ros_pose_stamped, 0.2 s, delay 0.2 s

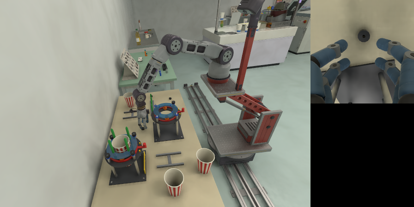R 852 226 60, 1 0 -100, -18 -98 -1, 46, tips 18 -31 147, 18 31 147, -18 31 146, -18 -31 147. Base. Camera 739 1102 830, 1 -83 -56, -99 6 -11
pose: {position: {x: 0.8519, y: 0.2258, z: 0.0597}, orientation: {x: -0.996, y: 0.091, z: -0.005, w: 0.002}}
gripper: {position: 0.0460}
thumb: {thumb_x: 0.0180, thumb_y: -0.0308, thumb_z: 0.1466}
index: {index_x: 0.0184, index_y: 0.0312, index_z: 0.1469}
middle: {middle_x: -0.0184, middle_y: 0.0307, middle_z: 0.1464}
ring: {ring_x: -0.0184, ring_y: -0.0305, ring_z: 0.1465}
base: {forward: 0.0000, left: 0.0000, turn_left: 0.000}

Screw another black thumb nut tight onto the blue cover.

pose: {position: {x: 0.8518, y: 0.2222, z: 0.0224}, orientation: {x: -0.998, y: 0.062, z: -0.003, w: 0.001}}
gripper: {position: 0.0274}
thumb: {thumb_x: 0.0180, thumb_y: -0.0206, thumb_z: 0.1466}
index: {index_x: 0.0184, index_y: 0.0201, index_z: 0.1469}
middle: {middle_x: -0.0184, middle_y: 0.0205, middle_z: 0.1464}
ring: {ring_x: -0.0184, ring_y: -0.0205, ring_z: 0.1465}
